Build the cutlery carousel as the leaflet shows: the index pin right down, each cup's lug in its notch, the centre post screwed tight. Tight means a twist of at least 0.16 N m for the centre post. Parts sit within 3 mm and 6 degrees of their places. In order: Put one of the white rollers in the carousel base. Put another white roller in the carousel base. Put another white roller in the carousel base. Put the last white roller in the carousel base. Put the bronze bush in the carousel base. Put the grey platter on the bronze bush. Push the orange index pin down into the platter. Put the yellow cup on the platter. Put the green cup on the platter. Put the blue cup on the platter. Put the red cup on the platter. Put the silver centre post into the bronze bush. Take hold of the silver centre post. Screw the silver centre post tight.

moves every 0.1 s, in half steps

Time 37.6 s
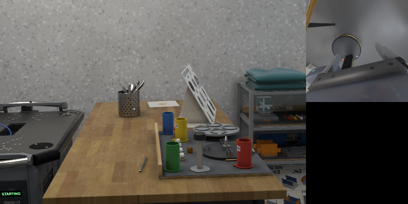C510 R677564658500600500553500585110e687461587

hold
B501498501
B504494504
B508487509
B512481514
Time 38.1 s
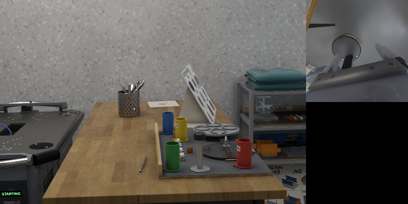C510 R675563662500600500551500586110e686461590

B515474518
B519469522
B522464525
B526459529
B529455532
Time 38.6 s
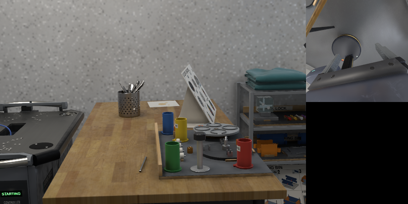C510 R664564681500600500543500590110e682461609

B532451535
B534446538
B536444540
B537443541
B538440543
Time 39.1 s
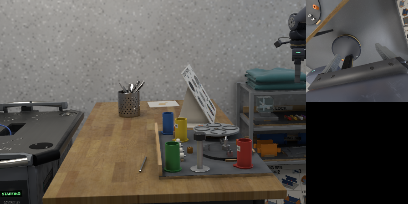C510 R642564710500600500529500596110e672461640

B538441542
B539440543
B538442542
B538442542
B536443541
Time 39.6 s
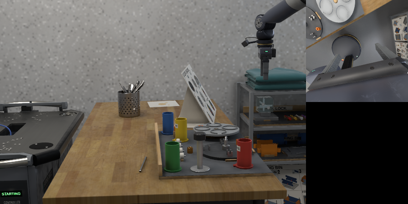C510 R615564736500600500513500599110e655461672

B534446538
B532450536
B530453533
B527458530
B523463527
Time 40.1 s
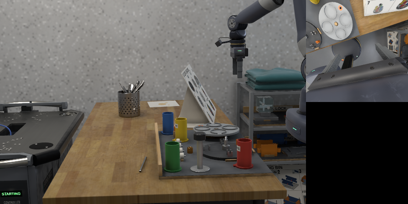C510 R590564754500600500500500600110e638461697

B520468523
B516473519
B513479515
B509485510
B505492505
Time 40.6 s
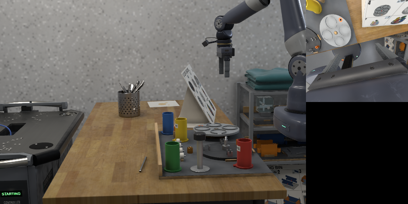C510 R578564761500600500494500600110e628461708

hold
hold
hold
hold
R501502486
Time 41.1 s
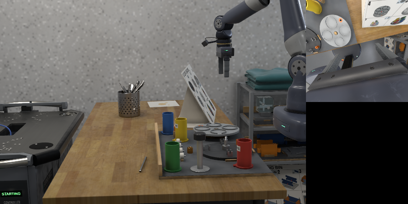C510 R578564761500600500494500600110e627461708

R501506469
R502510452
R503514438
R502516422
R502518411
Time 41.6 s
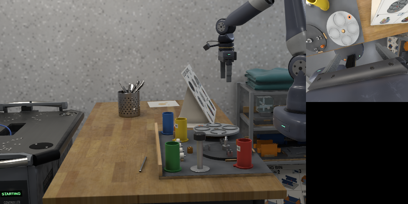C510 R578567744500600500494500600110e630459702

R501522404
R501524401
R503526400
R503528400
R501530401
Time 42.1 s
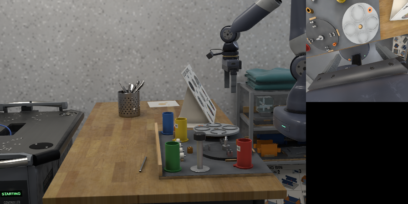C510 R578575717500600500494500600110e634457693

R500532402
R500534402
R498538401
R497536408
R498534415
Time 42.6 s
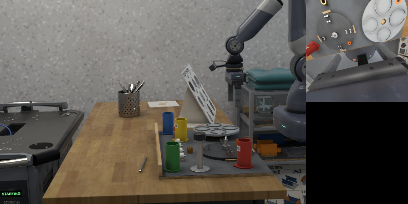C510 R578584691500600501494499600110e629458688

R500530429
R498524442
R496518457
R497512470
R498506486
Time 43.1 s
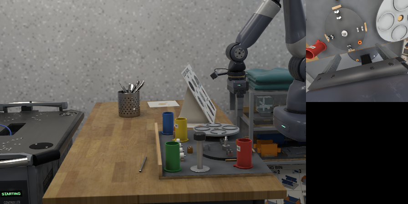C510 R577590678500600500494500600110e623459684

hold
hold
hold
hold
R489502494500500500496
R477506486500500500488
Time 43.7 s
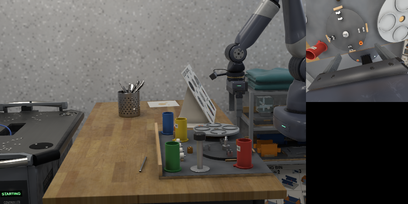C510 R576590677500600500494500600101e621460683

R461510479
R449512471500502500489
R435516462
R425518457499502501485
R417520454
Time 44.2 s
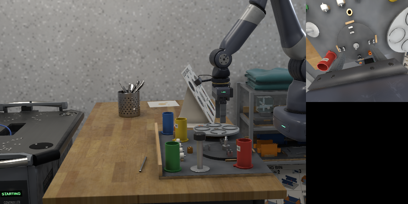C510 R559594668500600500495500600074e608465678

R414520451500502500484
R412520448500502500500
R416520450499502501485
R416522450499502501500
R417524451499502501487
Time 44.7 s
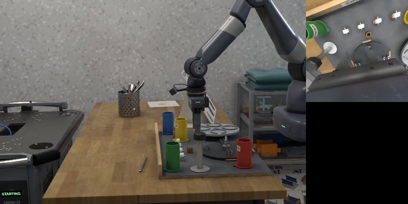C510 R535601653501600500497500600046e590478670

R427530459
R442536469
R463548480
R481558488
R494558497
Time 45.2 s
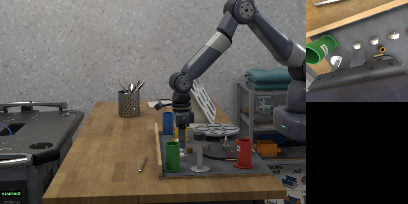C510 R523614647501600500498500600040e578492665

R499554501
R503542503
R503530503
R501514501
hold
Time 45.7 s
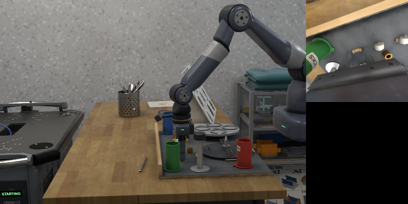C510 R522623647500600499498501600040e574499663

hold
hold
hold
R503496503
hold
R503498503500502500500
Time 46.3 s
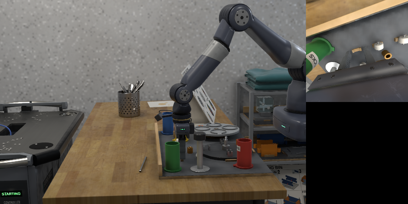C510 R523622647500600499498501600040e574498663

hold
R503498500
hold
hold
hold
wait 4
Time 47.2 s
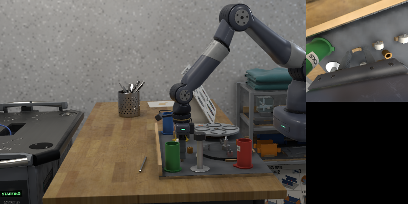C510 R523622647500600499498501600040e574498663

R501484501
R501470501
R506466503500504500500
R508472503499508499500
R510482502496518496500
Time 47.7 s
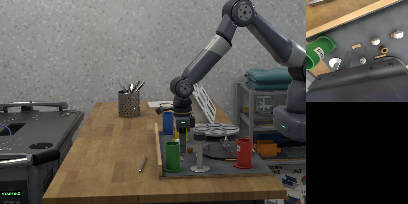C510 R524616647501600499503501600040e577494664

R510490502492526494500
R510496502492528494500
R510496502492530494503
R510498502492530494500
R511498503492530494495
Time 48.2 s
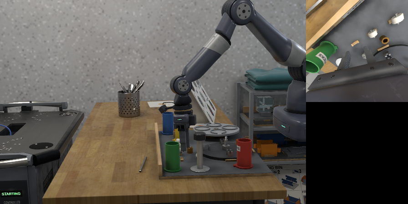C510 R526615647505599490531508595043e577493667

R513498502492530494500
R513498502492530494500
R510498502490530493500
R511498500492530491500
R513500502493530493500
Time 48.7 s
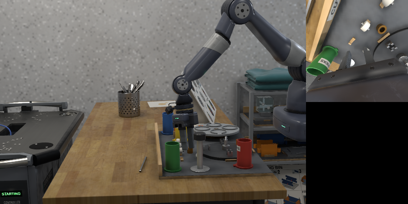C510 R529615647508598481557511581038e577492670

R511500503492530494500
R510498502492530494503
R511498500492528494500
R513498502492530494496
R511500503492530494495
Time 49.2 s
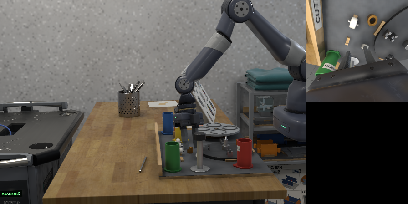C510 R532615648507595471579513560036e577491673

R511500500492530494500
R511498500492530494500
R510498502492530494500
R510498502492530494500
R510498502492528494500
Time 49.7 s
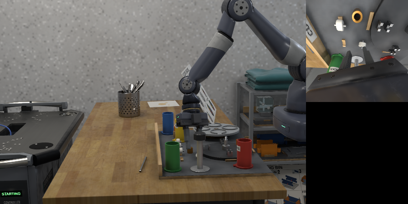C510 R534615648503593462593511535036e577490676

R510498502492530494500
R510500502492530494500
R508500503492530494503
R508498503492530491500
R510498502492530491497
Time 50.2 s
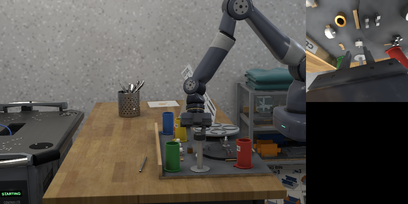C510 R536615648497589455600506506039e578488678

R510500502492530494500
R510500502493528495495
R508498503493524495500
R507498502493520495500
R504500502497514497500
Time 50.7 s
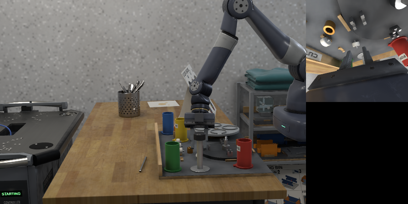C510 R538616648491587451598501483034e579488680

R504500502499510499500
hold
hold
hold
R501506501
R500512500
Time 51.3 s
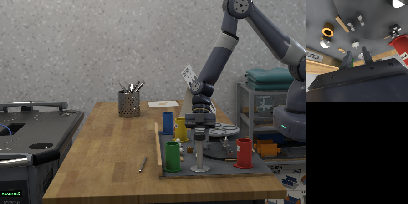C510 R539616648489587451598500480034e578488680

R501516499
R501516499
R501516501
R501516501
R500514500
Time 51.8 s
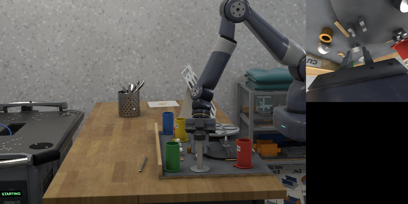C510 R539621648490587451598500480034e576491680

R500512500
R501506501
R501502501
hold
hold
R501498501500500500497
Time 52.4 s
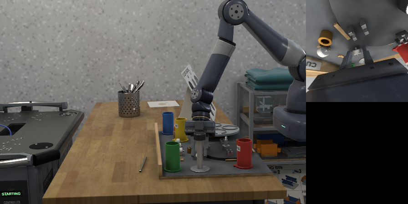C510 R538623648489587451598500480034e574493680

R501498501500500500497
R501498501500500500497
hold
R503498500500500500497
hold
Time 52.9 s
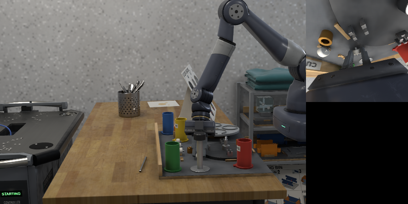C510 R538623648490587451598500480025e574493680

R501500501499500501497
hold
R501500501500500500497
hold
R501500501500500500497
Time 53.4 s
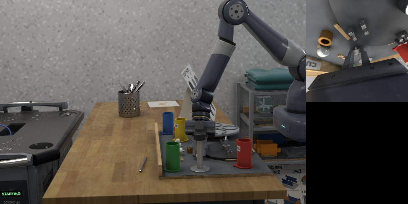C510 R538623648489586451598501480023e574493680

R501500501500500500497
R501500501500500500497
R501500501500500500497
R501500501500500500497
R501500501500500500497
R500500500500500500497
R500500500500500500497
R501500499500500500497
R503500500500500500497
R501500501500500500497
R501500501500500500497
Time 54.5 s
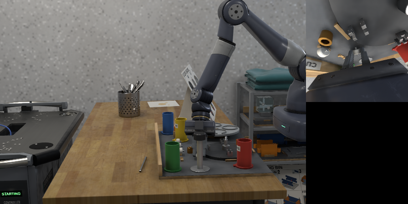C510 R538623648490586451598500480023e574493680

R501500501500500500497
R501500501500500500497
R501500499500500500497
R501500499501500501497
hold
R501500501500500500500
R501500501499500499497
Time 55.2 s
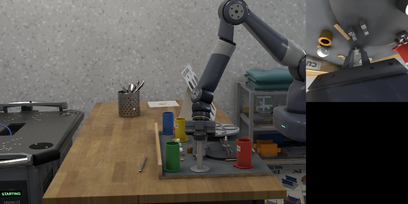C510 R538623648489587451598501480023e574493680

R501500501500500500497
R500500500500500500500
hold
hold
hold
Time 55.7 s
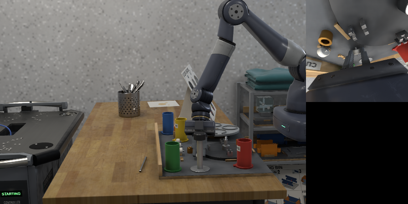C510 R538623648490587451598500480023e574493680

hold
hold
hold
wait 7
R503500500
hold
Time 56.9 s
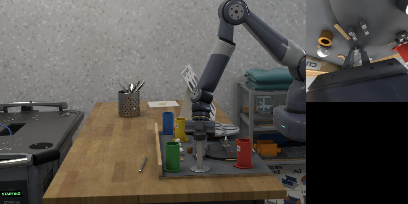C510 R538623648489586451598500480023e574493680

R503490500
R503476500
R503458503
R505448506
R512456516507498499500
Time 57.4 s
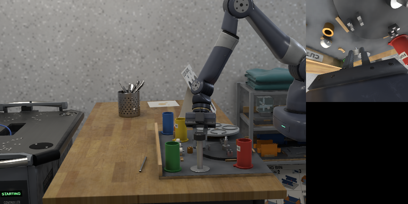C510 R539614649490587452598500480023e579487680

R522474526520496498500
R527488535527494497500
R531496542530492497500
R532500547530492497500
R533498545531494498500
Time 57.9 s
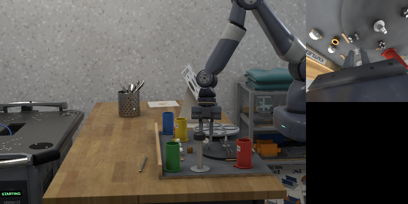C510 R547612660495597475599502486023e586480679

R535498547531492498500
R535498547531492498497
R535498547531494496500
R535496547531494496497
R535496547533492497500
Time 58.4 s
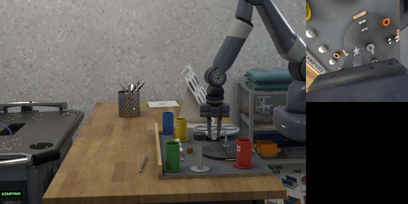C510 R556611672498600503600502494023e591476677

R535496547533492497497
R532494544530492497497
R532494544528492498497
R527494538526494498497
R521496532523496498497
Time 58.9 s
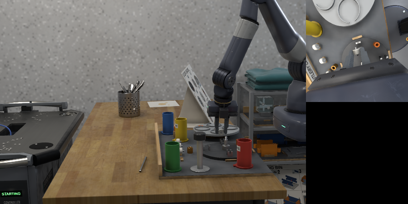C510 R564610683499596529600501501023e594475674

R516504523516496499497
R511512512507498499497
R505518506504500499497
R503520503503500500497
R501514501500500500497
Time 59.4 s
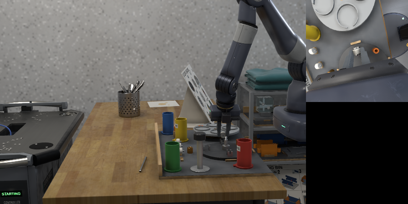C510 R566614686499594535600500502023e590478671

R501506501499500501497
R501500501500500500497
R501498501500500500497
hold
R500502500
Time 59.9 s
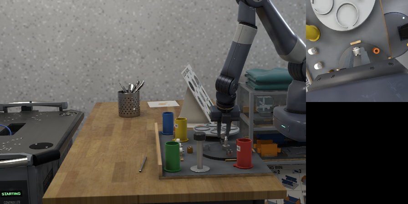C510 R566614686499594534600500502023e590478671

R499504499500500500497
R499506499500500500497
R500508500500500500497
R500508500500500500497
R500508500
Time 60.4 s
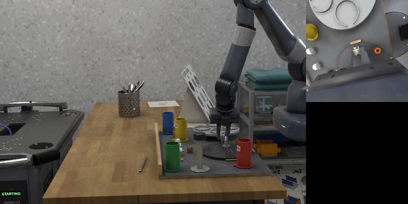C510 R566616685499594535600500502023e588480671

R501506501
hold
hold
R500502500
R500506500500500500497
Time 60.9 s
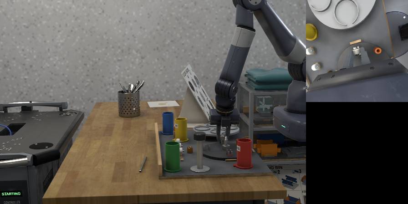C510 R565617685499594534600500502023e587481670

R501508499500500500497
R501506499
R500506500
R500506500
R501504499
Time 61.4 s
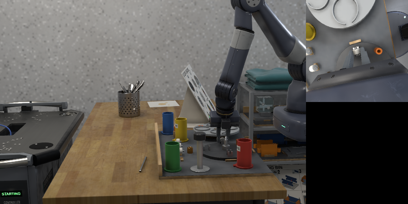C510 R566619685499594535600500502023e585482670

hold
hold
R500502500
hold
hold
R500502500497500500515
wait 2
